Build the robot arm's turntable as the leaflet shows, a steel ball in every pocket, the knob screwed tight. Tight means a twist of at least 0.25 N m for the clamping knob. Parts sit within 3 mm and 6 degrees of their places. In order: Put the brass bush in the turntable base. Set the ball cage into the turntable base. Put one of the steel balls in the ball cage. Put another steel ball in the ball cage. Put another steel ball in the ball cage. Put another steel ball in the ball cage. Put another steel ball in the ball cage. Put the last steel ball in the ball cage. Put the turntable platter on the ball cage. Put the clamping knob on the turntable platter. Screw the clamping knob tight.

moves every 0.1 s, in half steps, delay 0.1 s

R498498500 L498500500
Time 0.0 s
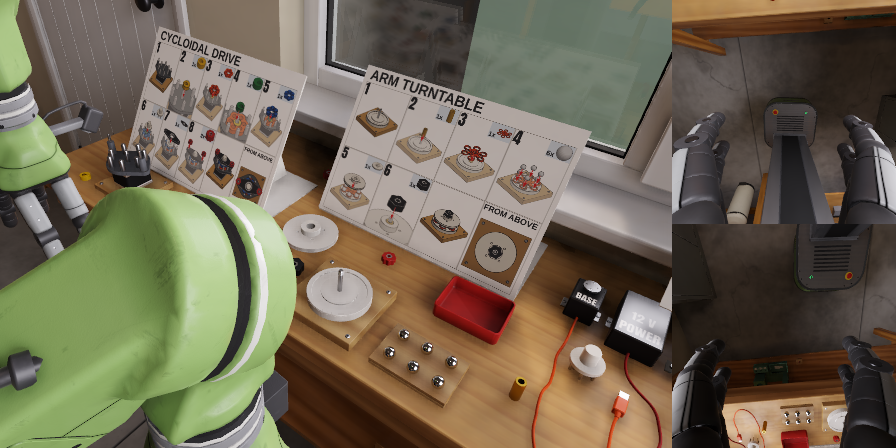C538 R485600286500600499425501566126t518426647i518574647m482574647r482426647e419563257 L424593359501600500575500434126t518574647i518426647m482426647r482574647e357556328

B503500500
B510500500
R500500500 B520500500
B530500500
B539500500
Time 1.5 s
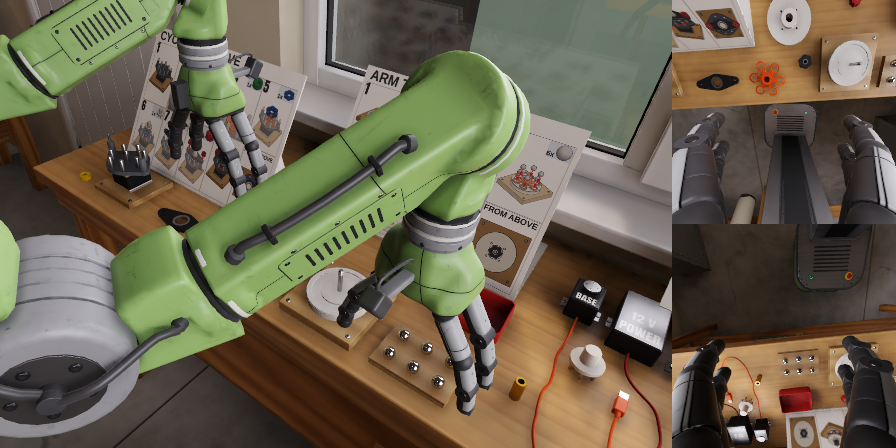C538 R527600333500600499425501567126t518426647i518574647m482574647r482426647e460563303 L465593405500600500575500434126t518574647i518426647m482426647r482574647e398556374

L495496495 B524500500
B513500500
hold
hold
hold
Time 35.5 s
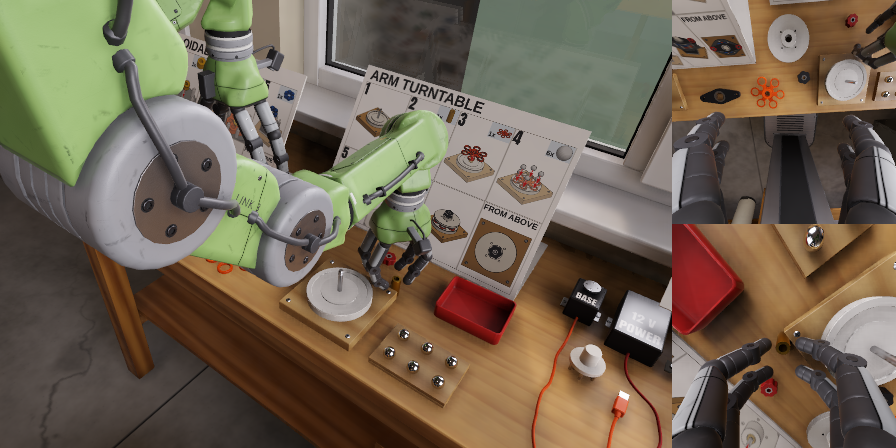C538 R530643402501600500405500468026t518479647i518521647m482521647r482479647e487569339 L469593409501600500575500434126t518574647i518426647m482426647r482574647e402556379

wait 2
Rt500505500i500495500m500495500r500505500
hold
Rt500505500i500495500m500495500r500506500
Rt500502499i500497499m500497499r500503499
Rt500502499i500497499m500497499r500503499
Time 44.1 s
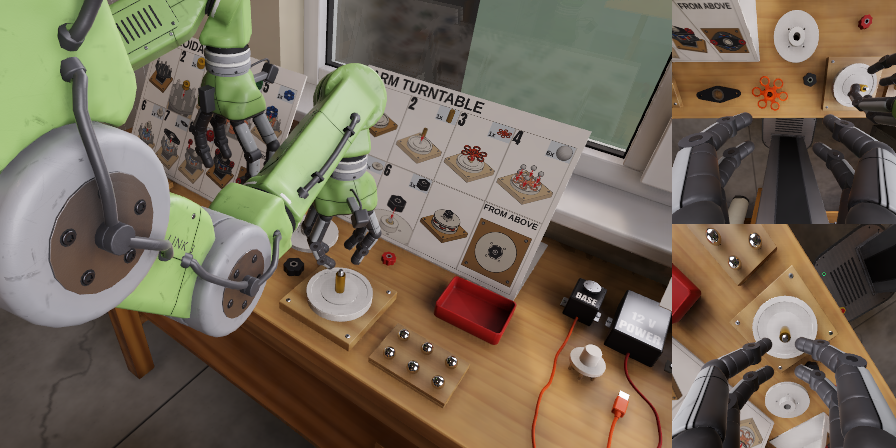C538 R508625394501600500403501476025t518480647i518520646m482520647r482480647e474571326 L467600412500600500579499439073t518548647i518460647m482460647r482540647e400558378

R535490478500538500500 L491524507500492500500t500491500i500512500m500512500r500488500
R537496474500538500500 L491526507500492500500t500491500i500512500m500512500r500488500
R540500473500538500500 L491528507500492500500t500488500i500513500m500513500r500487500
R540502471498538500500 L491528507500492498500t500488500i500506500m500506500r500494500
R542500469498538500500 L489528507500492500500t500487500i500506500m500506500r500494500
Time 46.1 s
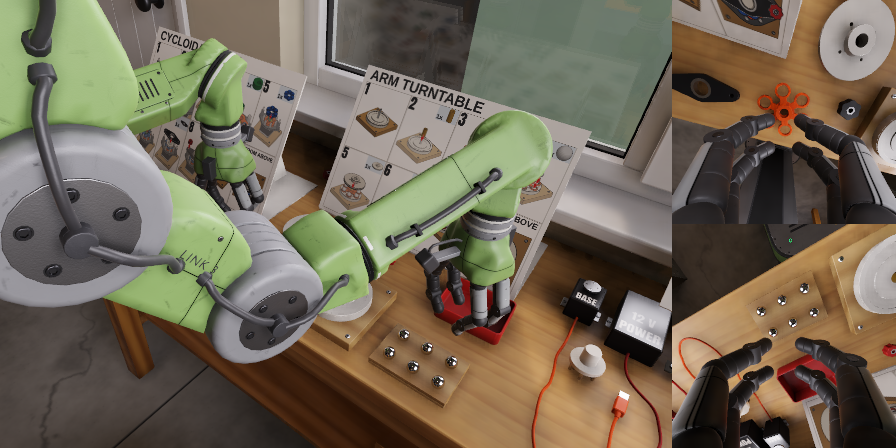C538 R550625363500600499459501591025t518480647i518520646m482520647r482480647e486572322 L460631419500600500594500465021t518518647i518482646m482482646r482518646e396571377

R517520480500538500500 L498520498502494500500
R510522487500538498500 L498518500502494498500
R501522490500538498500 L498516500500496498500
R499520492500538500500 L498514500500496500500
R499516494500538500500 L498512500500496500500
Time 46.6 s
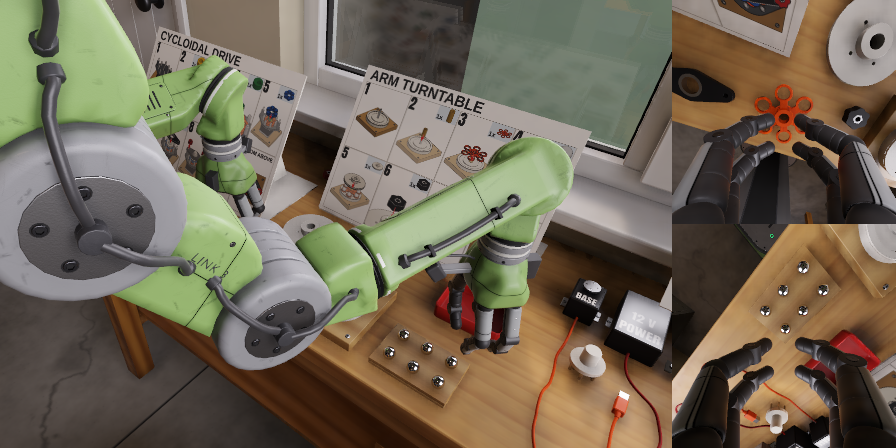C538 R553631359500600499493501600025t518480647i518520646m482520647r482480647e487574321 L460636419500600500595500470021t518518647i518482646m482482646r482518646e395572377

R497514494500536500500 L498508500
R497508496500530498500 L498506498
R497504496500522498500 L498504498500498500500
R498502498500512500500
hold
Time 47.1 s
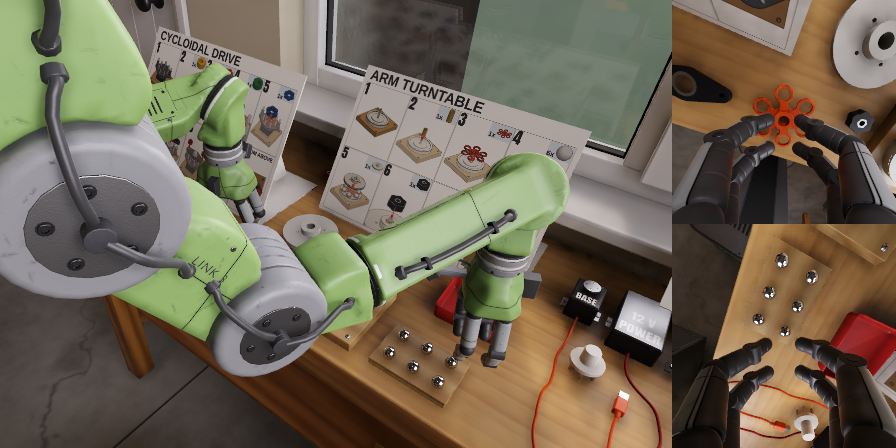C538 R553634358500600499520501598025t518480647i518520646m482520647r482480647e486575321 L460638419500600500596500472021t518518647i518482646m482482646r482518646e396572377

R498498500
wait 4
L496498498
hold
hold
hold
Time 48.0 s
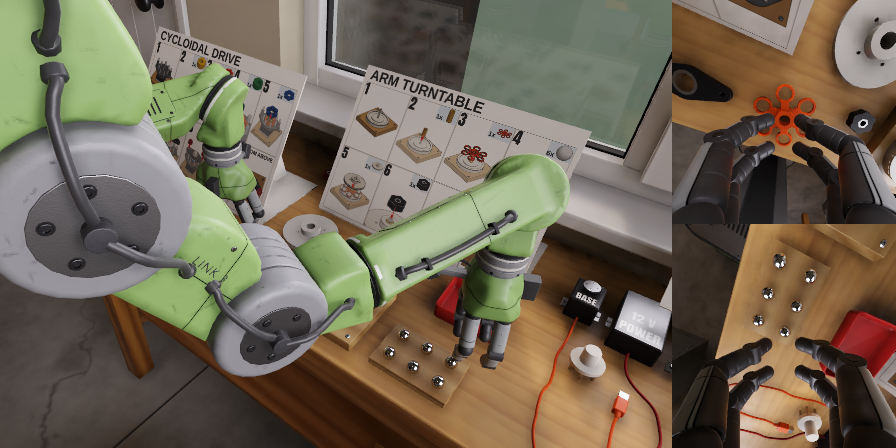C538 R553634358500600499520501598025t518480647i518520646m482520647r482480647e486575321 L460638419500600500596500472021t518518647i518482646m482482646r482518646e395572377

L500502500
L500506500
L500514500
L498518502
L498522502
L500524502
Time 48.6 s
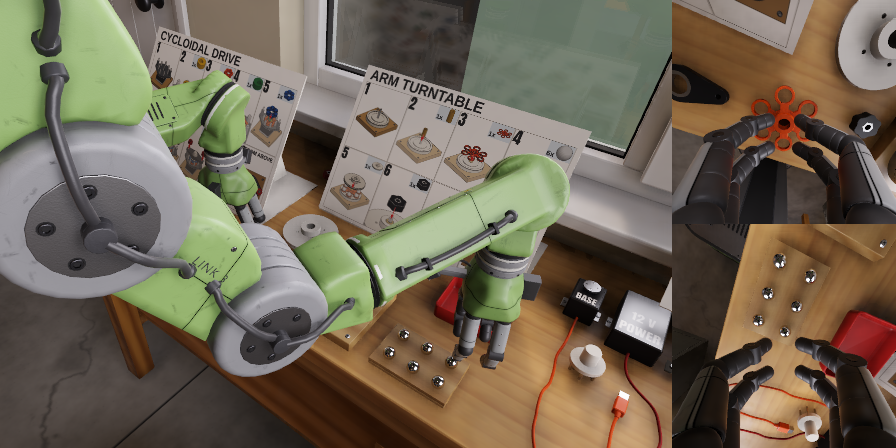C538 R553634358500600499520501598025t518480647i518520646m482520647r482480647e486574321 L460642419500600500596500472021t518518647i518482646m482482646r482518646e396573377

L500524500
L498522498
L498514498
L498508500
L498504500
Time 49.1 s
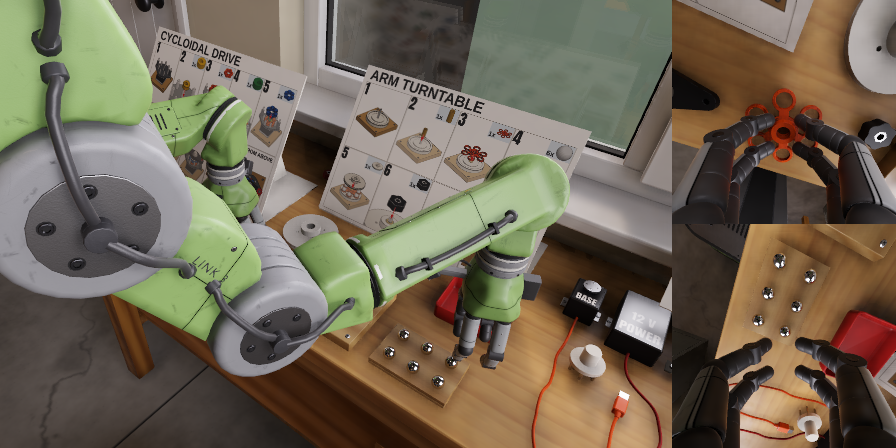C538 R553634358500600499520501598025t518480647i518520646m482520647r482480647e486575321 L461647419500600500596500472021t518518647i518482646m482482646r482518646e396574377

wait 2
L498502500
Lt500497500i500502500m500502500r500498500
L496502500t500495500i500505500m500505500r500495500
hold
Lt500495500i500505500m500505500r500495500
Lt500498500i500502500m500502500r500498500
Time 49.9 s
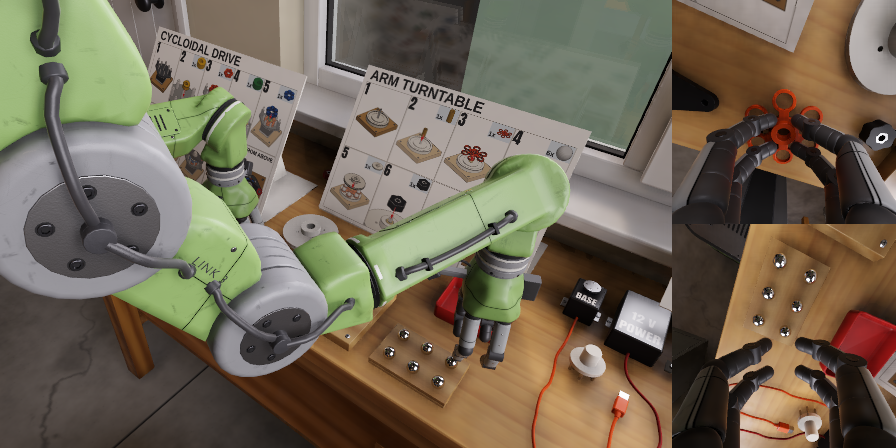C538 R553634358500600499520501598025t518480647i518520646m482520647r482480647e486574321 L460647419501600501596500472012t518514647i518486646m482486646r482514646e396574377

Lt500497499i500504499m500504499r500496499
hold
Lt500497499i500504499m500505499r500496499
hold
Lm500503499
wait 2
L498500500
L498498500
L498496500
L500492500
Li500502499
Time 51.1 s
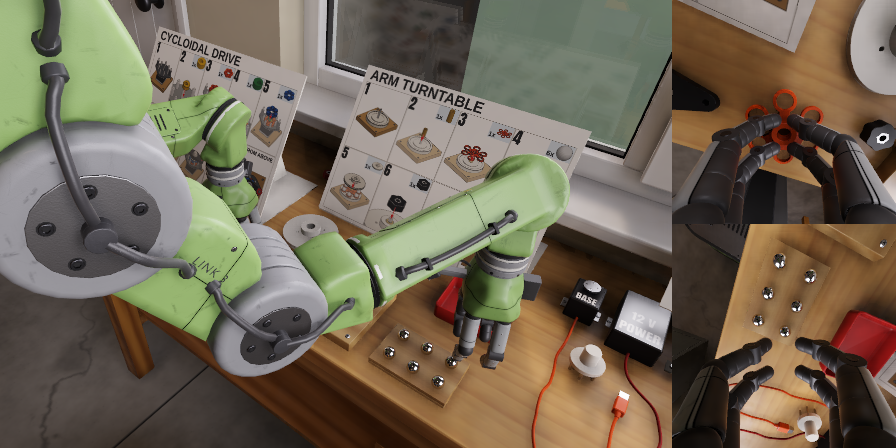C538 R553634359500600499520501598025t518480647i518520646m482520647r482480647e486575321 L460647420500600500596500472005t519510646i518489646m482488646r482512646e396574377

L498496498
hold
hold
L500494500
L500488500t500499500
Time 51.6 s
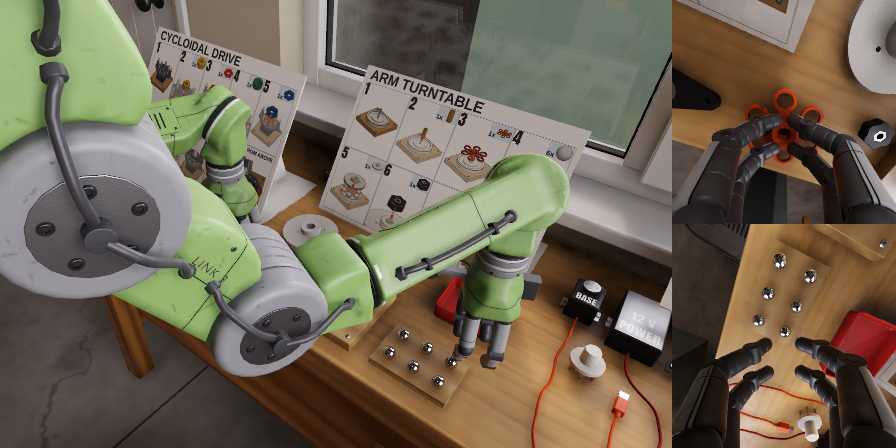C538 R553634358500600499520501598025t518480647i518520646m482520647r482480647e486575321 L460646419500600500596500472005t519510646i518490646m482488646r482512646e396574377

L498480500i500501500m500502499r500498499
L498470500500498500500
L498460500500496500500
L498454498500496500500
L505446495500496500500t500500499i500501499
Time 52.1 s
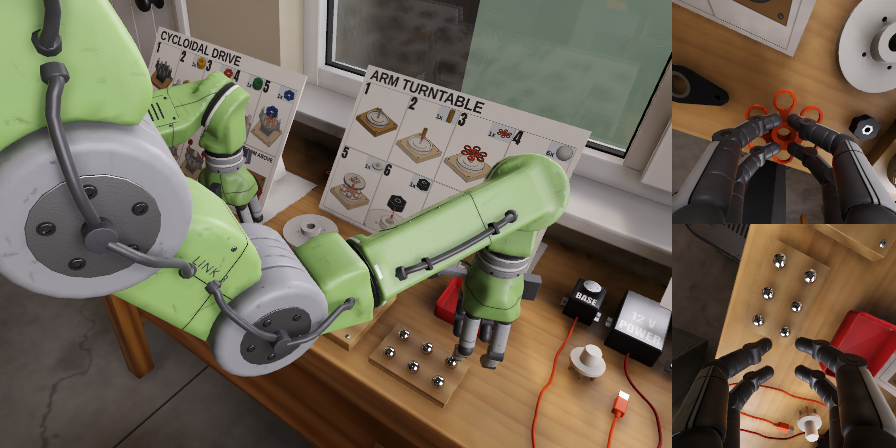C538 R553634358500600499520501598025t518480647i518520646m482520647r482480647e486574321 L460639419501600501597500474005t519510646i518489646m482488646r482512646e395572377

L513442492500496500500
L530450483500496500500
L546462473500496500500
L559476465500496500500
L565486460498494500500t500499500
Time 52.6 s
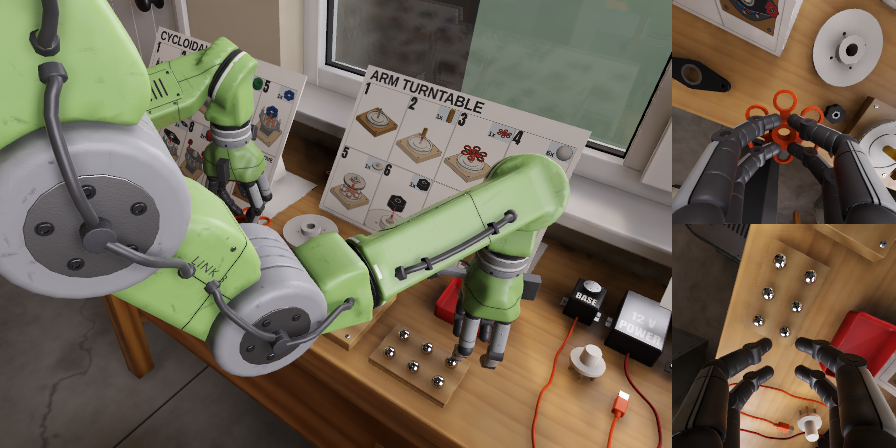C538 R553634358500600499520501598025t518480647i518520646m482520647r482480647e486574321 L468627415501600501597499477005t519511645i518490646m482488646r482512646e401570379

L568488458498494500500
L568490458500494500500
L565490460500494500500
L565490460
L563492461498496498500
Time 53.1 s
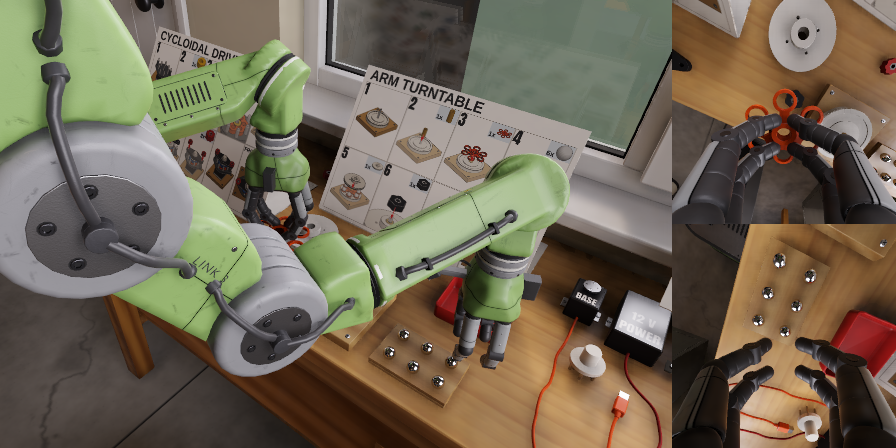C538 R553634358500600499520501598025t518480647i518520646m482520647r482480647e486575321 L486624405500600501598500483005t519510646i518489646m482488646r482512646e414568381

L559496463498494498500
L555496464
L552496468500496498500
L546500471500496498500
L540502473500496498500
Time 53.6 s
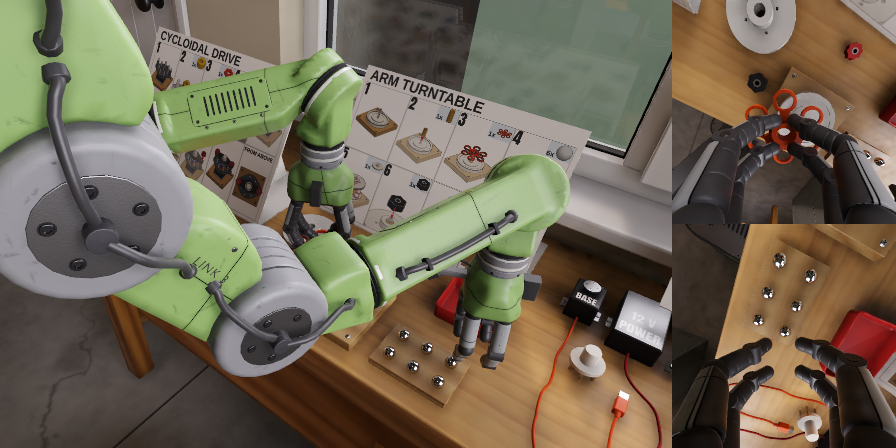C538 R553634358500600499520501598025t518480647i518520646m482520647r482480647e486575321 L502623396500600501599500486005t519510646i518489646m482488646r482512646e427565381

L531508480
L522512487500498498500
L509514493
L500510498
L496506500
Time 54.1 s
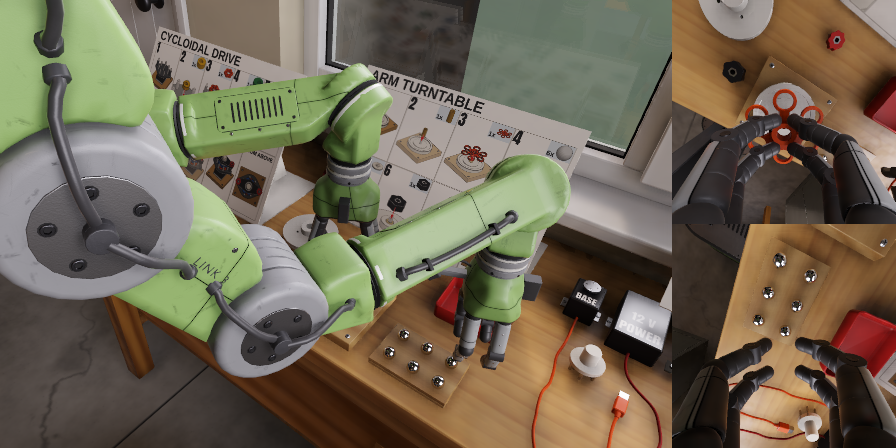C538 R553634358499600499520501598025t518480647i518520646m482520647r482480647e486575321 L508626392500600501599500488005t519510646i518489646m482488646r482512646e431565380

hold
hold
L496502500
L496504500
L498506500
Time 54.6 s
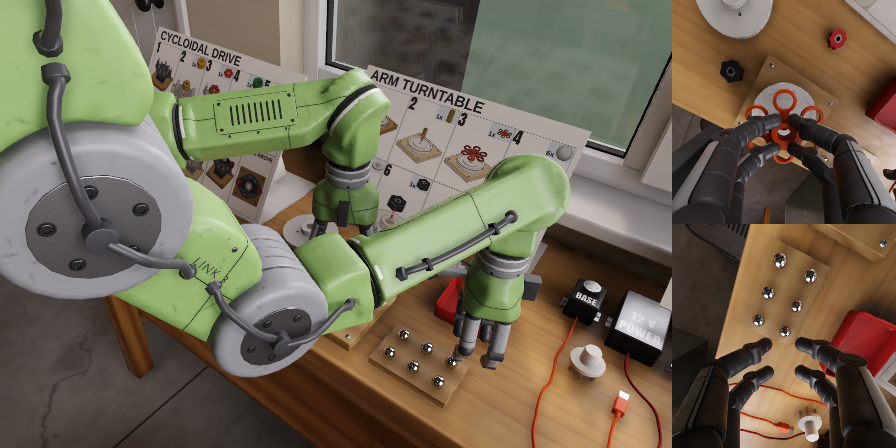C538 R553634358499600499520501598025t518480647i518520646m482520647r482480647e486575321 L508628392501600501599500488005t519510646i518489646m482488646r482512646e431565380

L498508500
L498508500
L496508500
L498506500
L498506500
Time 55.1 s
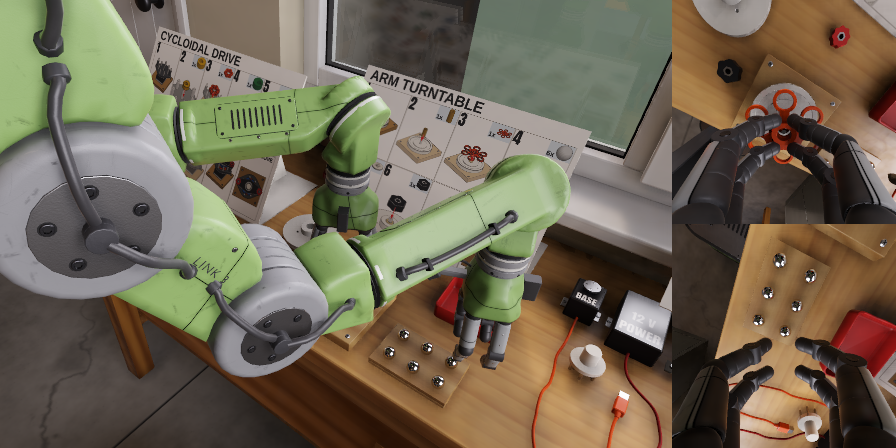C538 R553634358499600499520501598025t518480647i518520646m482520647r482480647e486575321 L508630392500600501599500488005t519510646i518489646m482488646r482512646e431565380

L498506500
L498506500
hold
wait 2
L496502500
L496504500
